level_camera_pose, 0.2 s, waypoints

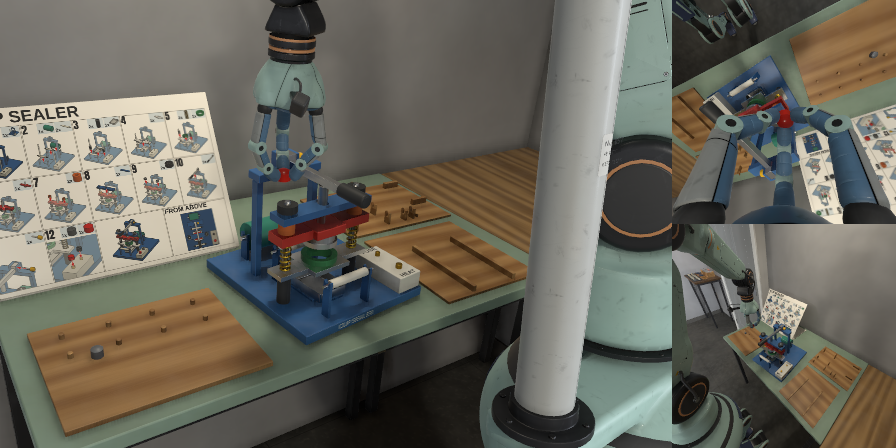R -47 307 815, -1 100 0, -95 -1 32, 14, tips 0 -14 146, 14 8 146, -12 7 146. Base. Camera 571, 3 43 90, 100 -7 0
R488577454499600500405499532014t500500500i500500500m500500500 B500500500

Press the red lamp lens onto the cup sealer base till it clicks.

R499575459500600500404500528000t500515493i479489487m518490488
